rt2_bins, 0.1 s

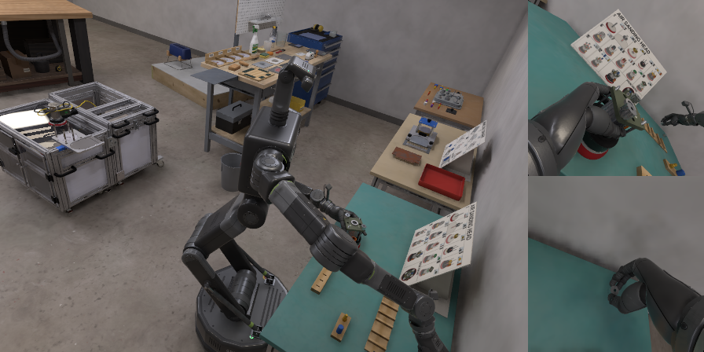R 610 -495 882, 0 0 -100, 83 -56 0, 13, tips 15 34 123, 23 62 125, 6 63 124, -10 41 57, -22 41 51. L 388 15 895, 33 -94 -9, -94 -33 1, 52, tips 9 -15 127, 28 -86 127, 2 -80 132, -13 -118 118, -30 -109 99. Base. Camera 105 -1127 1840, -9 82 -56, 97 21 14

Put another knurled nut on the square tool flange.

0 118 147 133 128 128 128 255 129 129 128 128 128 128 128 128 128 128 129 127 128 128 128 128 128 128 128 128 128 156 128 128 128 128 128 128 128 128 128 128 128 128 128 128 128 128 128 128
